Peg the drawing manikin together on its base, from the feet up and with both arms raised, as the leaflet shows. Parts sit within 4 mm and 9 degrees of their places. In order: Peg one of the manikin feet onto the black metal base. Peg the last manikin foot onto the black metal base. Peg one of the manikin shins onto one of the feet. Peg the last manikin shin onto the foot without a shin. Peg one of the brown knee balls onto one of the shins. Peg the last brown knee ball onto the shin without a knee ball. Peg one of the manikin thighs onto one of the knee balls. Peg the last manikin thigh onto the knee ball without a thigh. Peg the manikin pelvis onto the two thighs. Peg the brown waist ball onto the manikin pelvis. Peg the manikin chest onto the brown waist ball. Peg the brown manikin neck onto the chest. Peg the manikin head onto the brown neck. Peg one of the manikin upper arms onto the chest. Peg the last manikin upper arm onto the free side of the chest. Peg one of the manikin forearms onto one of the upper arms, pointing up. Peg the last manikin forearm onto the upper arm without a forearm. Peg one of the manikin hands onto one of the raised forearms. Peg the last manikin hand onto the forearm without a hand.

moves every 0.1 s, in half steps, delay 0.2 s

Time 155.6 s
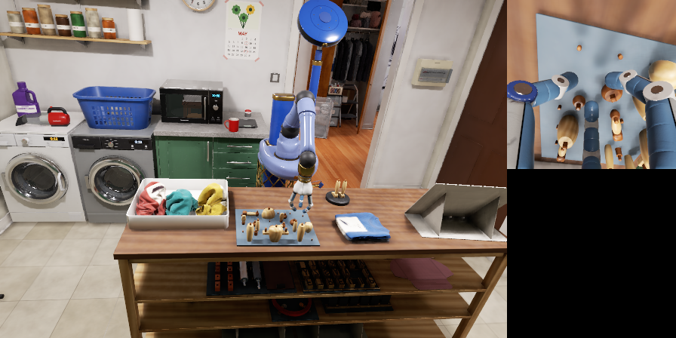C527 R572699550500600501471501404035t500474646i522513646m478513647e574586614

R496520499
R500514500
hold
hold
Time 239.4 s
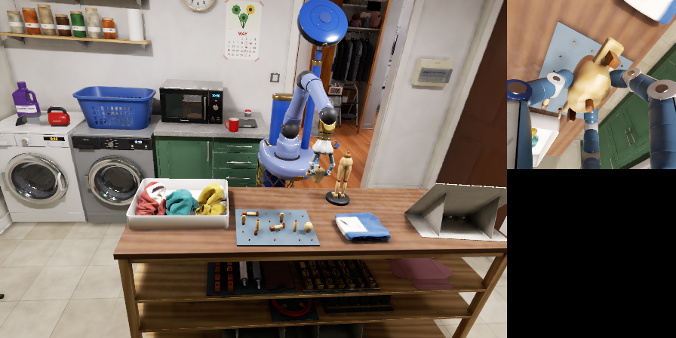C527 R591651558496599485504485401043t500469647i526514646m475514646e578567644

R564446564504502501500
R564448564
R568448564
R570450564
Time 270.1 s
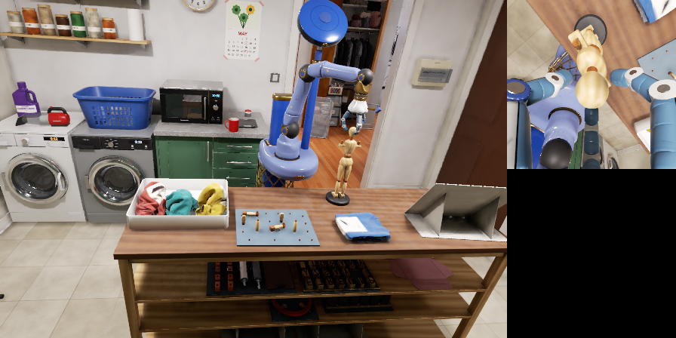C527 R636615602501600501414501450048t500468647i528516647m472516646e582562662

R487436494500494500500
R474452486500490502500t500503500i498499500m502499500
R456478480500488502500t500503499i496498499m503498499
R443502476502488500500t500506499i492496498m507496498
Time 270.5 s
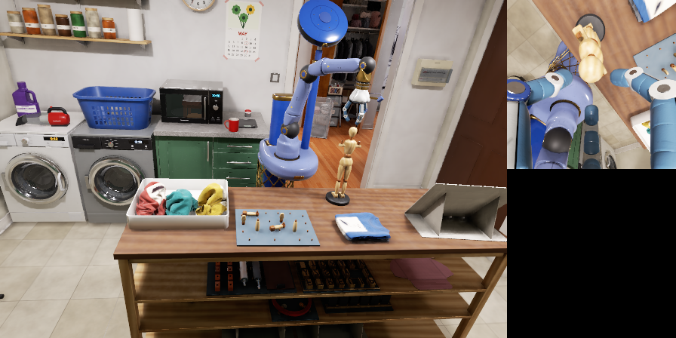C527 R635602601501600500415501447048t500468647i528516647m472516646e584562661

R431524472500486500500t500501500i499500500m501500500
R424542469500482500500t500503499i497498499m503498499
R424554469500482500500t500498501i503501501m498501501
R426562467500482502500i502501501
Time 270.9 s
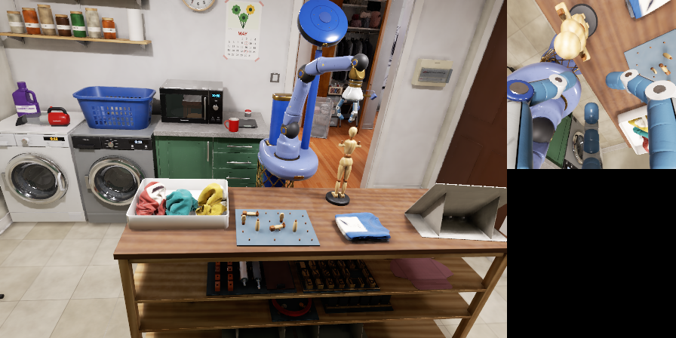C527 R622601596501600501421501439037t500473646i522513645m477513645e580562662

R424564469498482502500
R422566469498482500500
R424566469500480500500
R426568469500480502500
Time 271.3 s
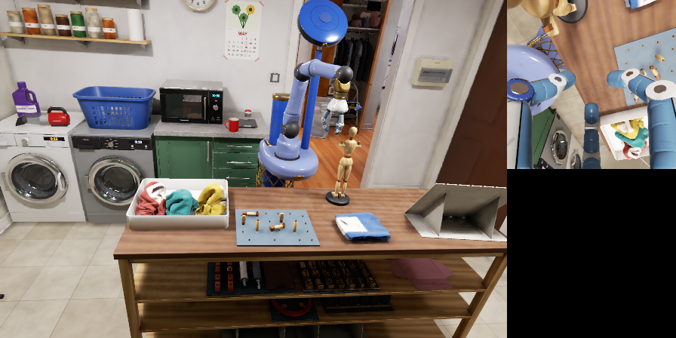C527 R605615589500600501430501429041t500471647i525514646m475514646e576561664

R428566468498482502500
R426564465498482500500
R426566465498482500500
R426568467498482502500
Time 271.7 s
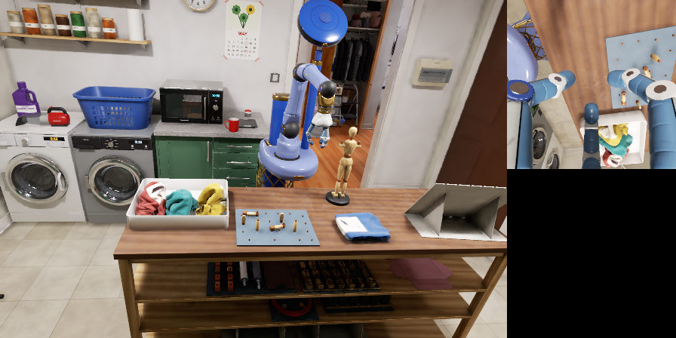C527 R588630582500600501441501419041t500471647i525514647m475514646e574561661

R428566470500482502500
R426566469500482500500
R426566467498480500500
R424566469498480502500
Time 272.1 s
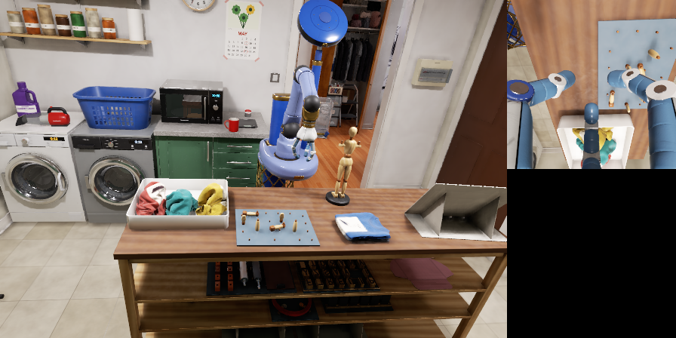C527 R572645575500600501454501411041t500471647i525514647m475514646e574563653

R424566469498482502500
R426566469498482500500
R423566471498482500500
R423566471498482502500
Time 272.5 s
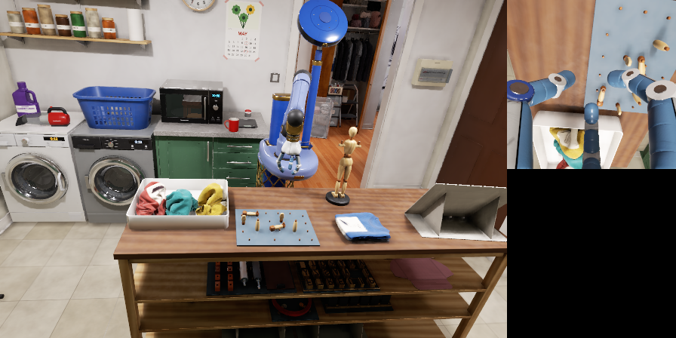C527 R555660568500600501467501406041t500471647i525514647m475514646e572567641

R426566467498482502500
R432566464498480500500
R432568466498480500500
R432568468498482502500
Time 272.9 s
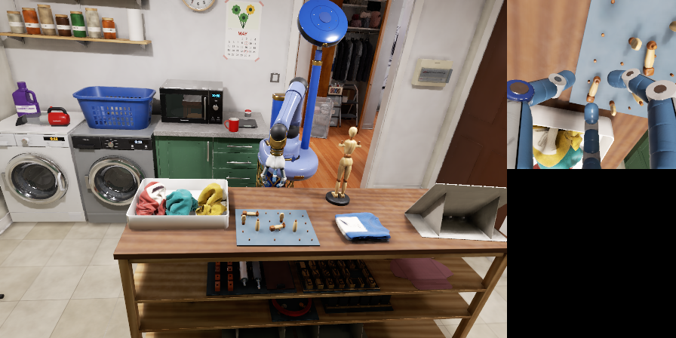C527 R538675562501600501481501402041t500471647i525514647m475514646e565575628

R437562471498484502500
R445554474498486502500
R458550480498490500500
R474548486498494500500
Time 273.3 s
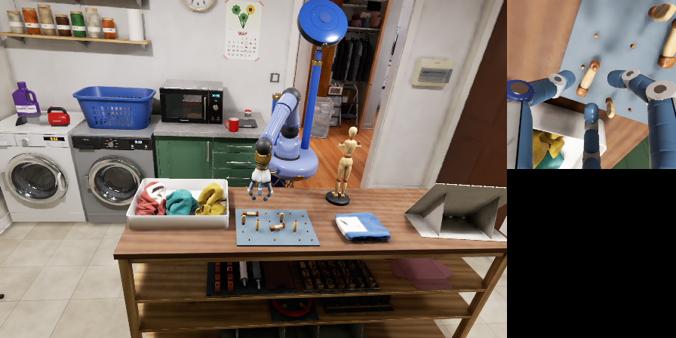C527 R522690555500600501495501400041t500471647i525514647m475514646e556586616

R489538492498496502500
R496526497
R500512498
hold
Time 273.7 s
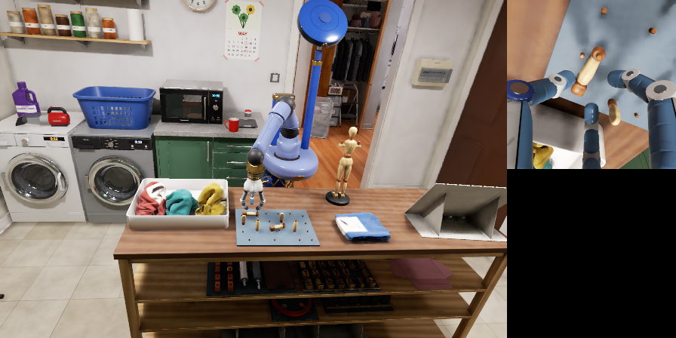C527 R516701552500600501501501400041t500471647i525514647m475514646e550594611

R502500500
hold
R500502500
R498508500
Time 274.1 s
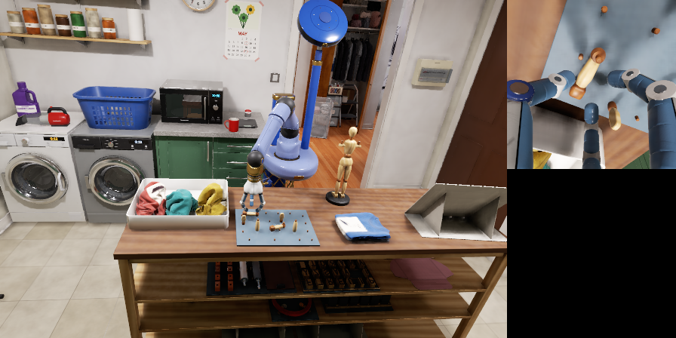C527 R516702552500600500501500400041t500471647i525514647m475514646e550595610

R496518499500498500500
R496530499
R498536500500496500500
R500530500
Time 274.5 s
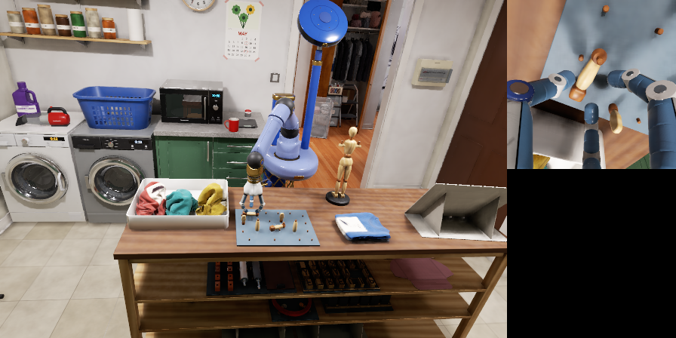C527 R515705552500600500502500400041t500471647i525514647m475514646e549596610

R500520500
hold
hold
hold
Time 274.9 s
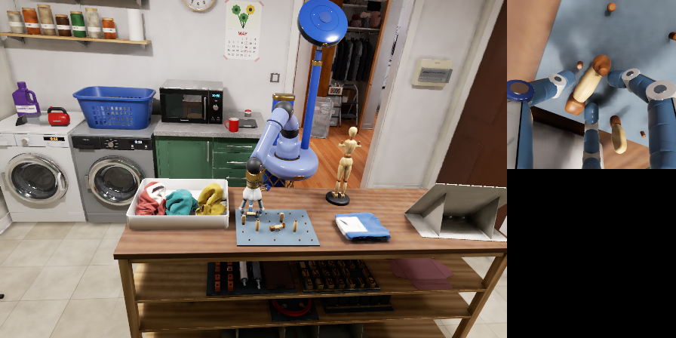C527 R515711552500600501504501400041t500471647i525514647m475514646e548600608

Rt500505500i496498500m504498500
R500500500m508495500
Rt500505500i496498500m503498500
Rt500505500i496497500m504498500
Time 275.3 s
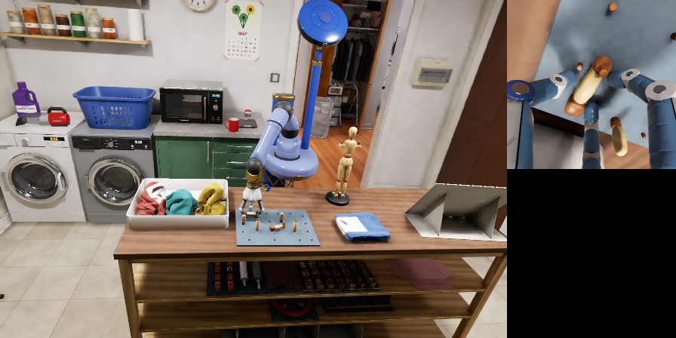C527 R515711552500600500504500400038t500473647i523513647m477514646e548600608

Rt500505500i496498500m503498500
Rt500502499i497499499
Rt500505497i494497497m506496497
Rt500507496i492494495m509494495
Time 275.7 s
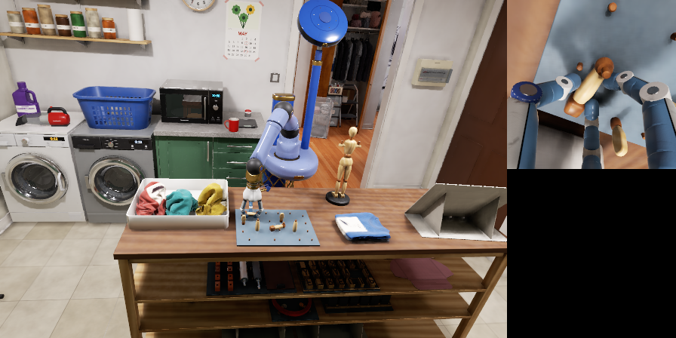C527 R515711552500600500504500400028t500478647i519511647m481511647e548600607

R500498500i494495497m507495496
R500496502t500508498i495494498
R500490500t500508497i498496499m501496499
R500484500i499495499m501495499
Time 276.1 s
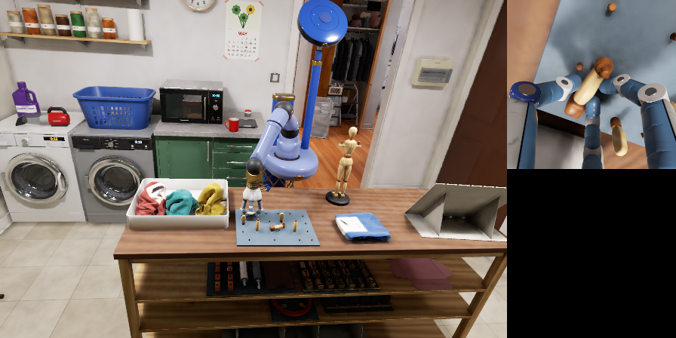C527 R515711552500600500504500400020t500479646i514510644m487509644e548600608

R500476500
R502464500
R502460500
R500466502
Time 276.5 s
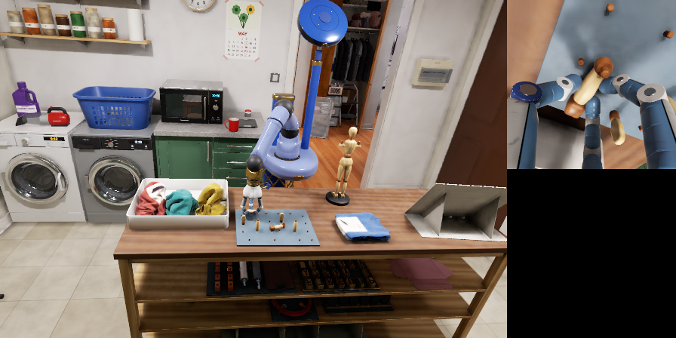C527 R515707552500600500504500400020t500479646i514510645m487509644e549598609

R500476500i500494499m500494499
R500490500
hold
hold
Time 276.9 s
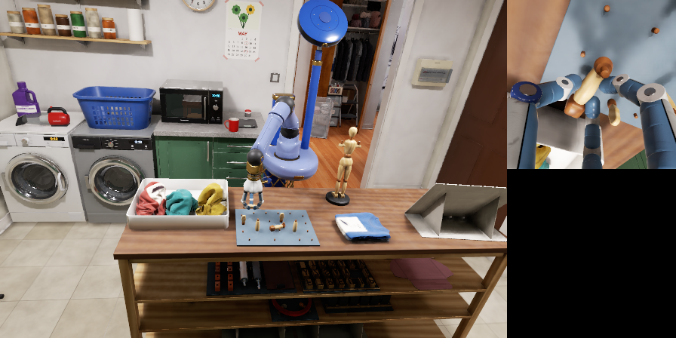C527 R515700552500600500504500400020t500479646i514509645m487509644e550594611

R512490502
R528476502i501494499m499494499
R551460507
R571448512500500498500
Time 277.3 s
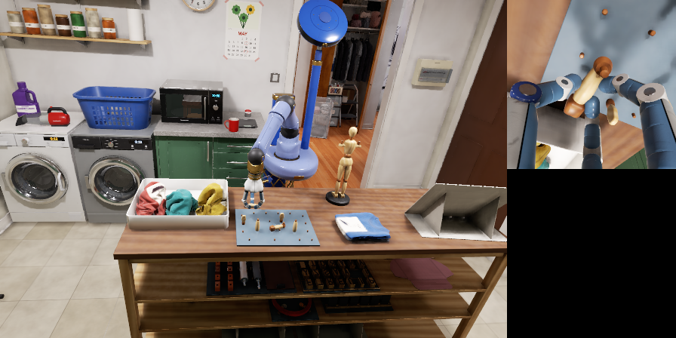C527 R517699552500600500504500400020t500479646i514509645m487509644e550593612

R581440513
R583438516
R584438518502500498500
R584436518
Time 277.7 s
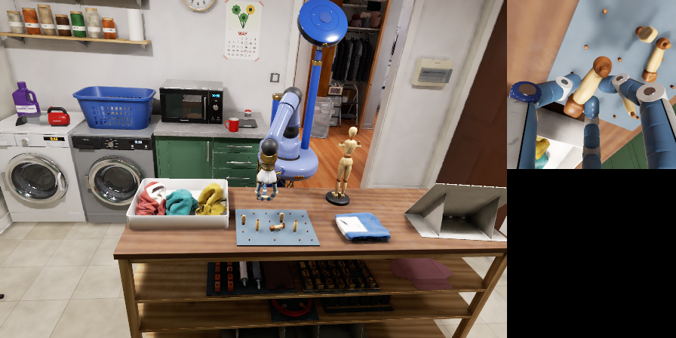C527 R533687555500600500504500400020t500478646i515508645m486508644e559584618

R587434516503500496500
R587434514
R585438514
R587438516
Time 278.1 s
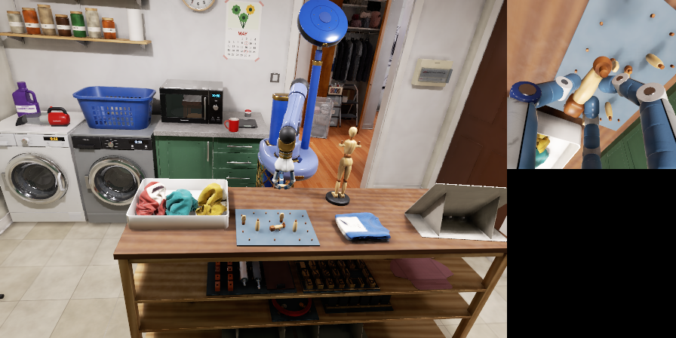C527 R552673558502600500504500400020t500478646i515508645m486508644e568575628

R587436516
R585434516502498498500
R583436514
R583440512501500496500
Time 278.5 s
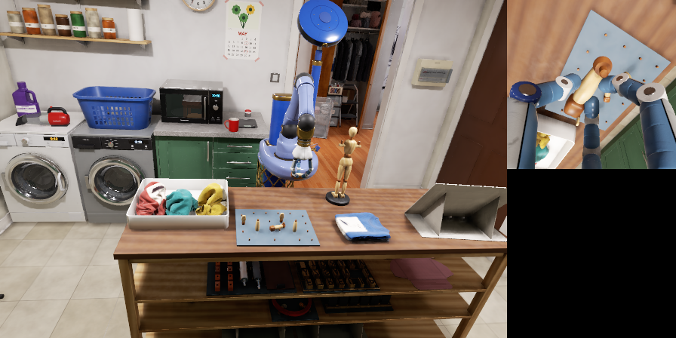C527 R571659562502600500504500400020t500478646i515508645m486508644e574569637

R585440514
R585438516
R584440518
R584440518502498498500
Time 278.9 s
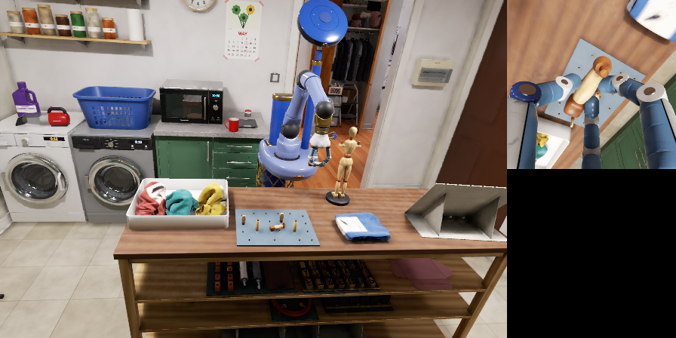C527 R590645565503600500504500400020t500478646i515508645m486508644e578567643

R582440520
R583438524
R580436532500500498500
R576436537501500496500
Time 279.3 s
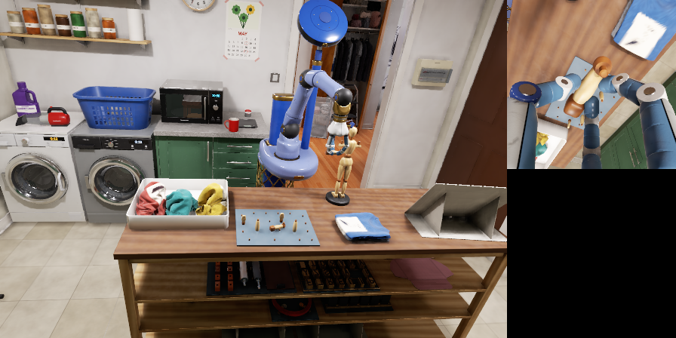C527 R609631569504600501505501400020t500478646i515508645m486508644e581566646

R571436540
R570438544
R572438549
R569440552502498498500
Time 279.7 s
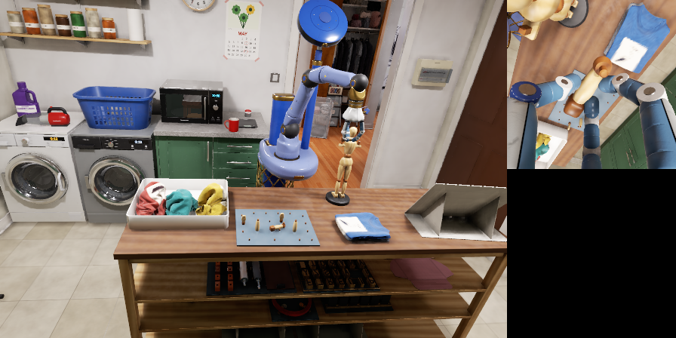C527 R626617578505600501505501400020t500478646i515508645m486508644e585566648

R567442554
R565448558
R564468560500500498500
R561494557
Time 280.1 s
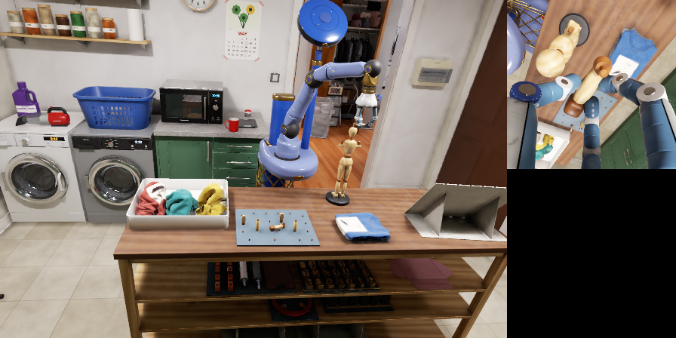C527 R641603589506600501506501400020t500478646i515508645m486508644e590566649

R542528542
R525554524502500498500
R509560509
R502558502
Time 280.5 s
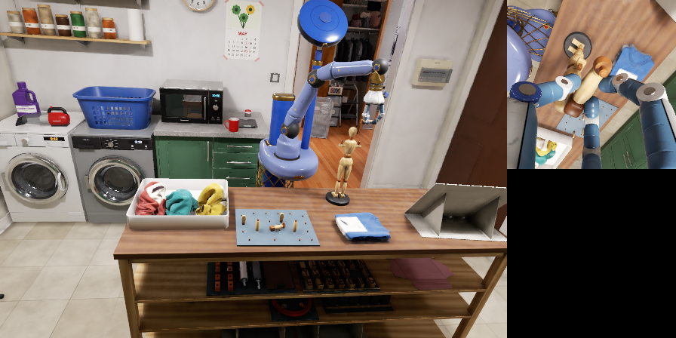C527 R653605600506600501506501400020t500478646i515508645m486508644e593566652

R498558500
R498554500
R498542500
R500530500
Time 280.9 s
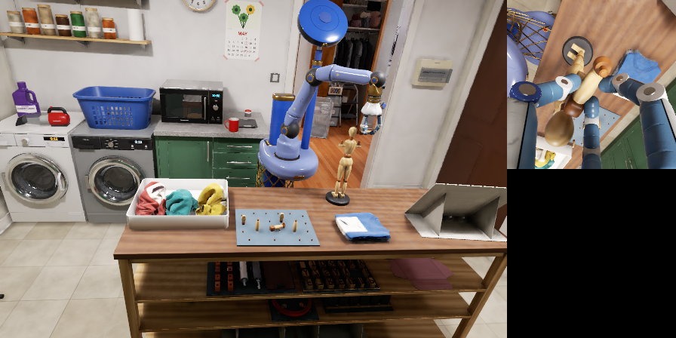C527 R653619601507600502506502400020t500478646i515508645m486508644e591565655

R500514500
hold
hold
hold
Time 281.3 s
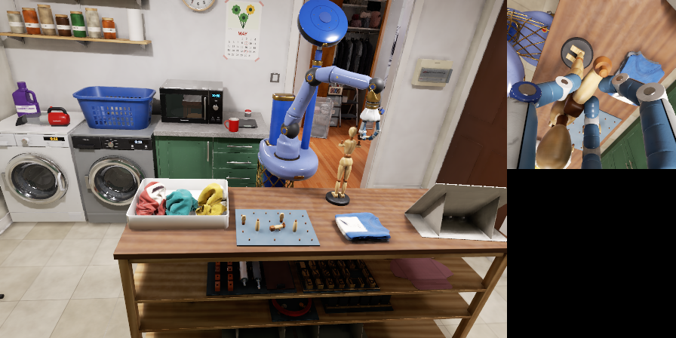C527 R653624601507600502506502400020t500478646i515508645m486508644e590565655

R500504498
R500508498
R500508498
R500508500
R500510500
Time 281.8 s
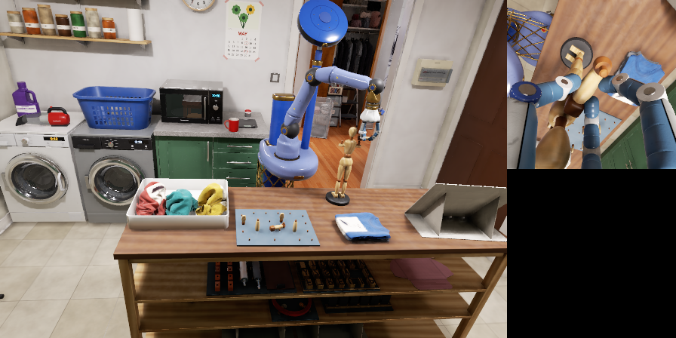C527 R654625601507600502506502400020t500478646i515508645m486508644e590565655

R500512500
hold
hold
R500500500
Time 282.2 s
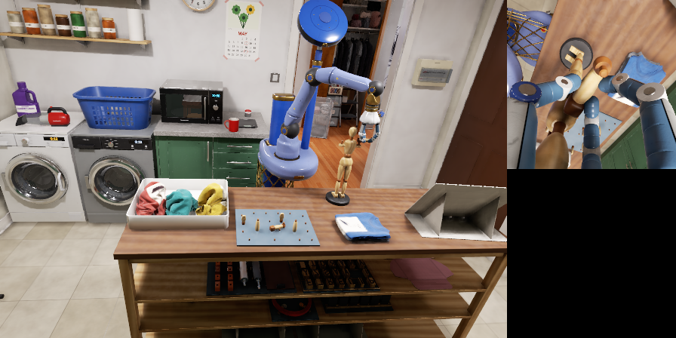C527 R654628601507600502506502400020t500478646i515508645m486508644e590565655

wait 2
R500506500
R502514502
R500516502
R500512500t500507497i500497500m499497500
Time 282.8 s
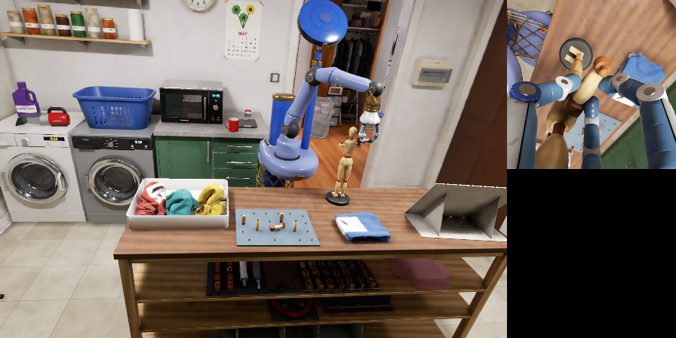C527 R654628600507600502506502400020t500478646i515508645m486508644e590565655

R498506500t500502499i500499500m500499500
Rt500499500i501500500m499500500
R500500500t500499500i501500500m499500500
Rt500498500i502501500m498501500
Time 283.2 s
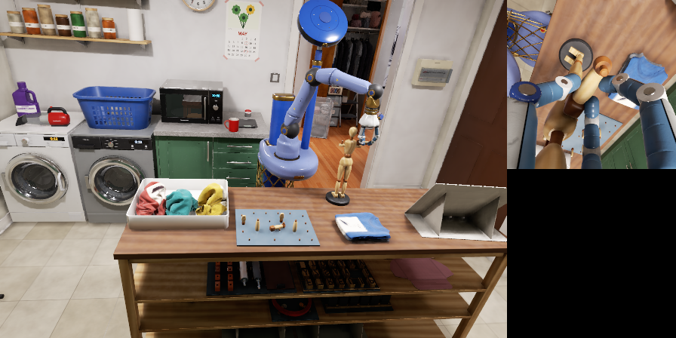C527 R654631601507600502506502400021t500478646i515509645m486508644e590565655

Rt500498500i503501500m497501500
Rt500496500i504502500m495502500
Rt500498500
hold
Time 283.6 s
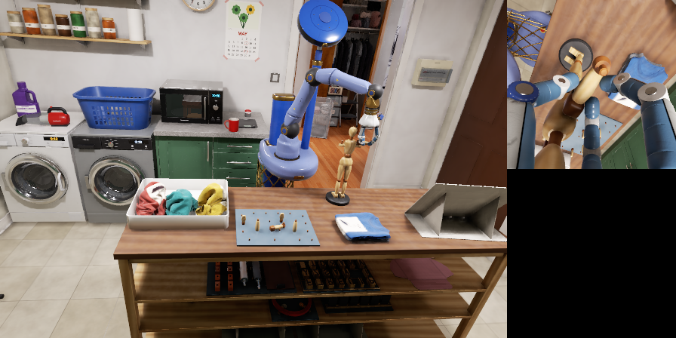C527 R654631601507600502506502400025t500475647i517510645m485509644e590565655

Ri503502501m496502501
hold
Ri503502501m497502501
Rm498501501
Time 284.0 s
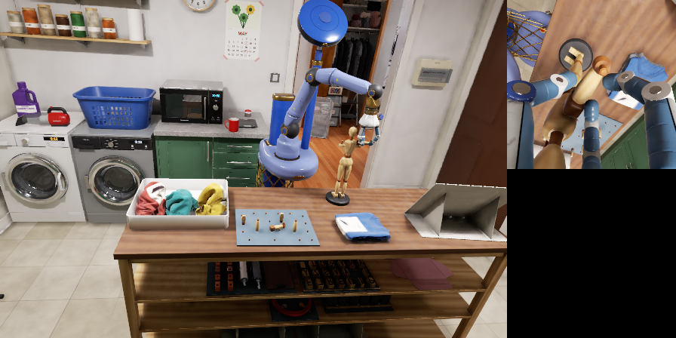C527 R654631601507600502506502400032t500473647i520511645m481511645e590565655

Ri502501501m498501501
Rt500499500
hold
R500496500
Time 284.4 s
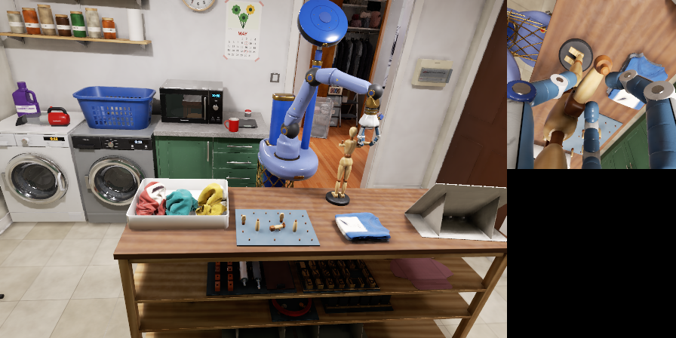C527 R654631601507600502506502400036t500473647i523513646m478513646e590565655

R498482500
R498464500
R500444498
R501438492t500499500i502501500m498501501
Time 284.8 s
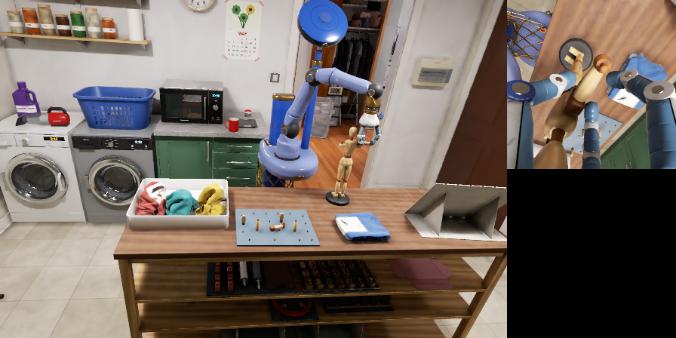C527 R654629601507600502506502400038t500472647i523513647m477513646e590565655

R496456471500496500500
R491482450m498501500
R491516438498494500500e520516471
R489544432498494500500e521516469
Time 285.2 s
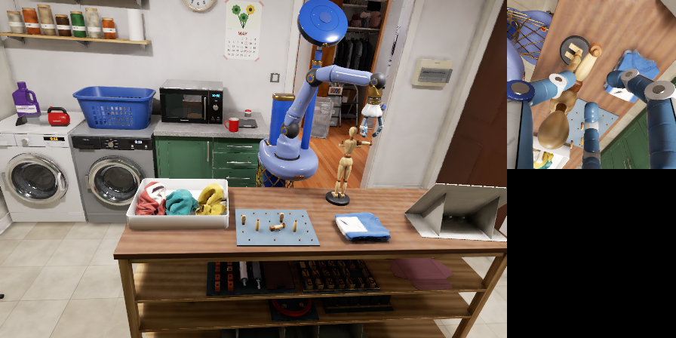C527 R653618598507600502507501400040t500471647i524514647m476514647e591566653

R484558429498494500500
R474566426498492500500
R461566432498492500500
R448562440498494500500
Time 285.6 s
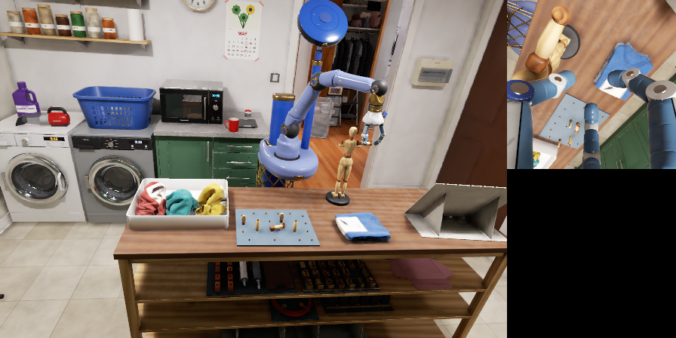C527 R651626583507600502511501401042t500471647i525514647m475514646e595569645

R433556448498494500500
R422552455498492502500
R417548460498492502500
R414548464498492500500
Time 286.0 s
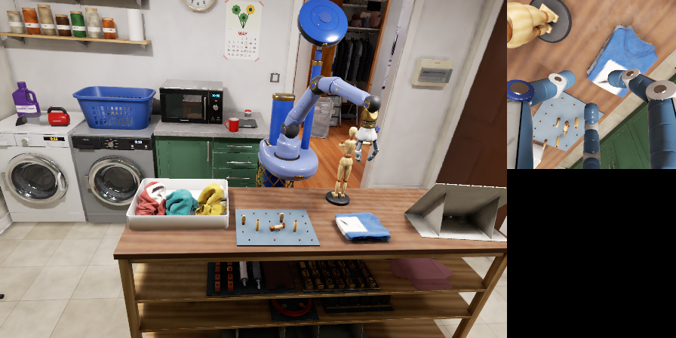C527 R639640569507600502517500401042t500471647i525514647m475514646e594572638

R414548466498494500500
R414548464498494502500
R416550464498492502500
R416552464498492500500
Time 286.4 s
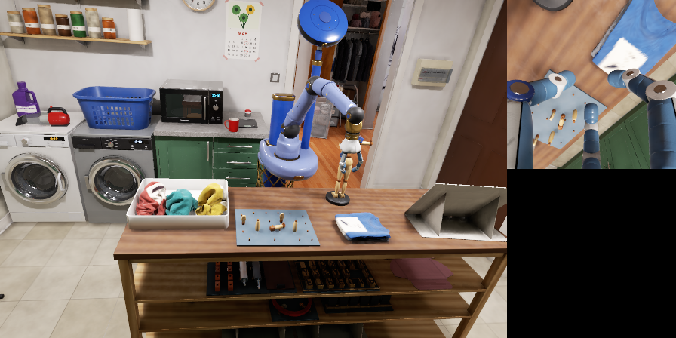C527 R620651561507600501523499403042t500471647i525514647m475514646e588572635

R417554462498494500500
R417554462500494502500
R415550462498492502500
R413550461498492502500
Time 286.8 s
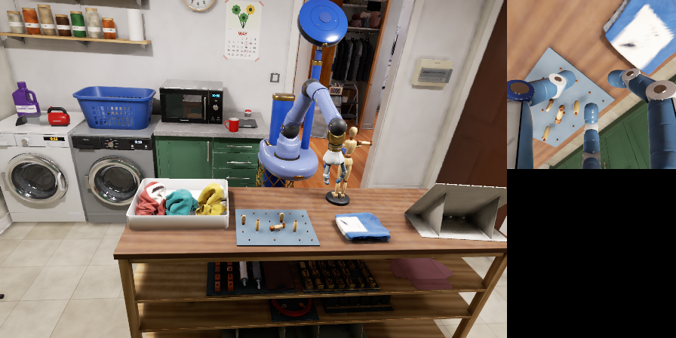C527 R601663552507600501528499404042t500471647i525514647m475514646e583575628

R413550461498494502500
R415552462498494502500
R415550462498492502500
R413550461498492500500
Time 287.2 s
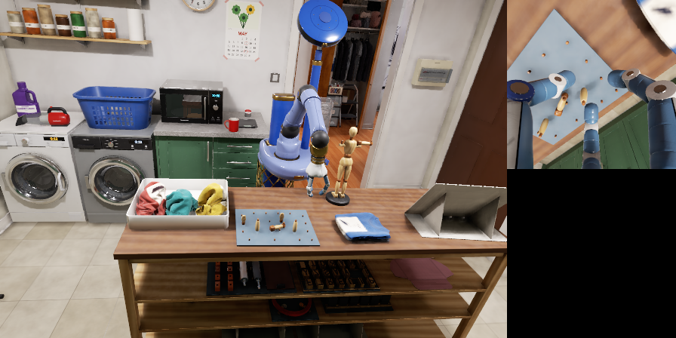C527 R582674544506600500534498406042t500471647i525514647m475514646e576582619

R412552463498494500500
R416552468498494502500
R424548469498494502500
R435542473498494502500
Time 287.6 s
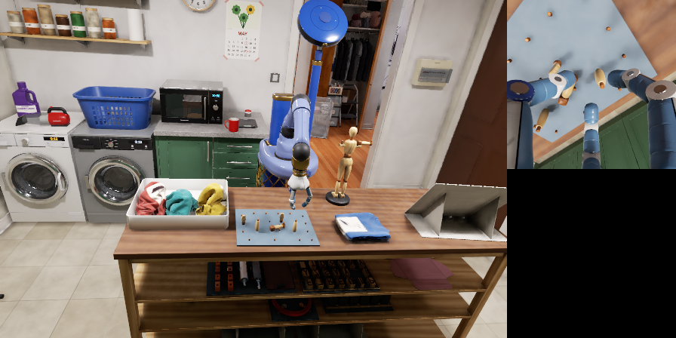C527 R562686535506600500539498408042t500471647i525514647m475514646e567591610

R454542479
R473542488498498500500
R489536494
R498526498
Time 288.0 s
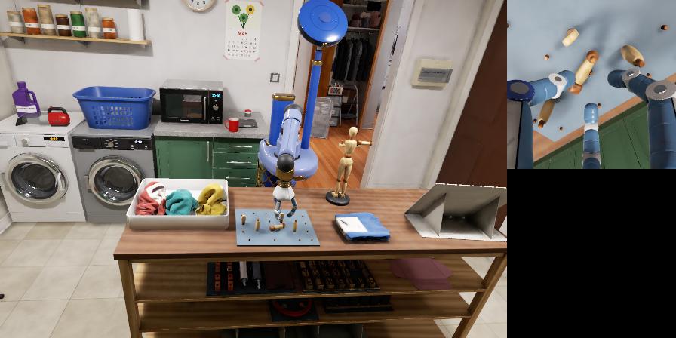C527 R548696530505600500543498410042t500471647i525514647m475514646e559602603

R500512500
hold
R500500500
hold
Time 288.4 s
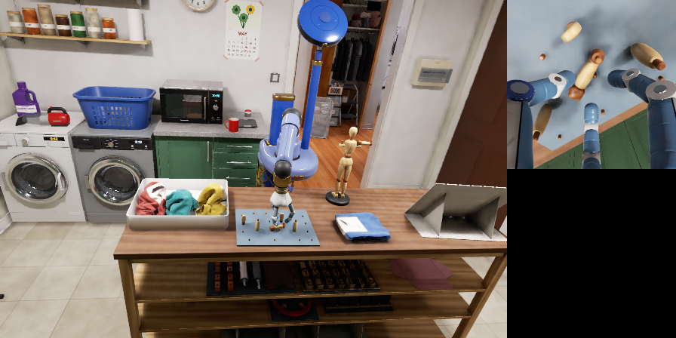C527 R547702529505600500543497410042t500471647i525514647m475514646e558605602

R502502500
R500510500
R500520500
R500534500500498500500
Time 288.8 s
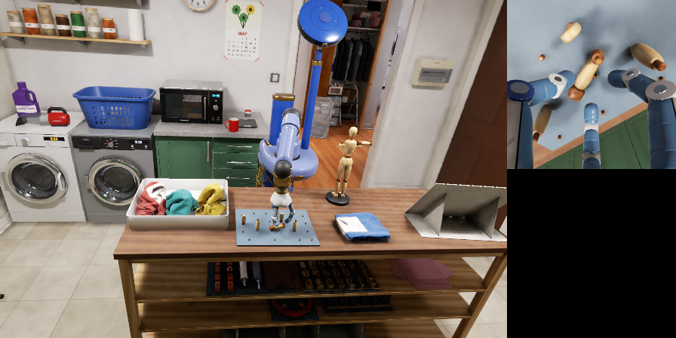C527 R547703529505600499543497410042t500471647i525514647m475514646e558605602

R500538500
R498530500
R498518500
hold
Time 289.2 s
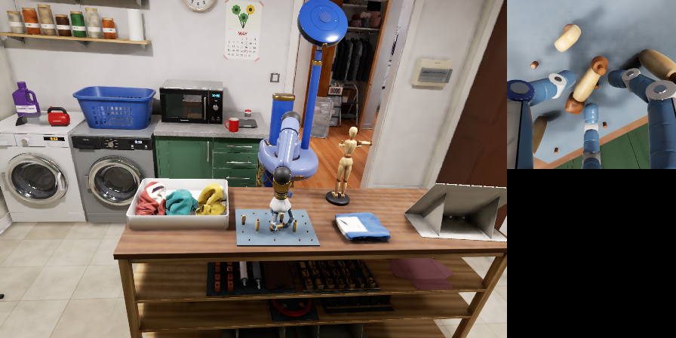C527 R547710529505600500544497410042t500471647i525514647m475514646e558609600

hold
R500500502t500504500i497498500m502499500
Rt500505500i495497500m507496500
Rt500505500m504498500
Rt500505500i495497500m504498500
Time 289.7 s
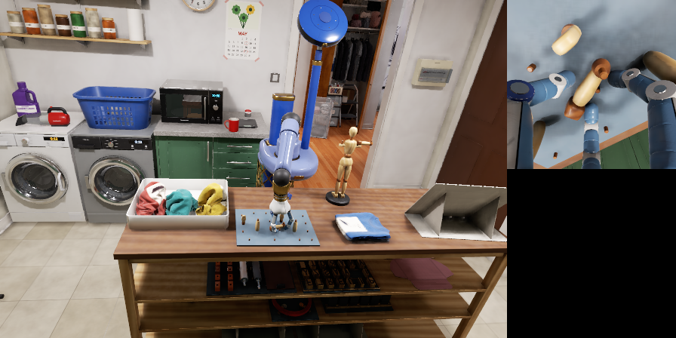C527 R546712529505600499544497410041t500472647i525514647m475514646e558610599

Rt500505500i495498500m504498500
Rt500503499i495497498m505497499
Rt500506497i492495496m508495496
Rt500507496i492494495m508495496
